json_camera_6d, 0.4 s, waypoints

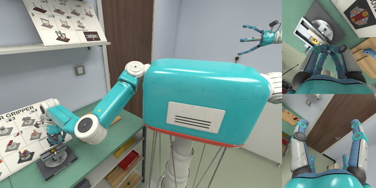R 574 -303 722, -79 -15 59, 60 -28 75, 126, tips 0 -73 123, 72 0 123, 0 72 123, -72 0 123. L -453 260 705, -6 92 39, -77 -29 57, 3, tips 0 8 123, 7 0 123, 0 -8 123, -9 0 123. Base. Camera 668, 1 -89 -45
{"right": {"position": [0.574, -0.303, 0.722], "rotation": [-0.053, -0.948, -0.313, 0.605, -0.280, 0.745], "gripper": 0.126, "thumb": [0.000, -0.073, 0.123], "index": [0.072, 0.000, 0.123], "middle": [0.000, 0.072, 0.123], "ring": [-0.072, 0.000, 0.123]}, "left": {"position": [-0.453, 0.260, 0.705], "rotation": [-0.636, 0.264, -0.725, -0.769, -0.292, 0.568], "gripper": 0.003, "thumb": [0.000, 0.008, 0.123], "index": [0.007, 0.000, 0.123], "middle": [0.000, -0.008, 0.123], "ring": [-0.009, 0.000, 0.123]}, "base": [0.000, 0.000, 0.000]}

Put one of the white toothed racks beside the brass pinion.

{"right": {"position": [0.574, -0.303, 0.722], "rotation": [-0.053, -0.948, -0.313, 0.605, -0.280, 0.746], "gripper": 0.126, "thumb": [0.000, -0.073, 0.123], "index": [0.072, 0.000, 0.123], "middle": [0.000, 0.072, 0.123], "ring": [-0.072, 0.000, 0.123]}, "left": {"position": [-0.453, 0.265, 0.707], "rotation": [-0.637, 0.286, -0.716, -0.769, -0.294, 0.567], "gripper": 0.000, "thumb": [0.000, -0.003, 0.116], "index": [-0.009, 0.000, 0.112], "middle": [0.000, 0.008, 0.114], "ring": [0.007, 0.000, 0.113]}, "base": [0.000, 0.000, 0.000]}
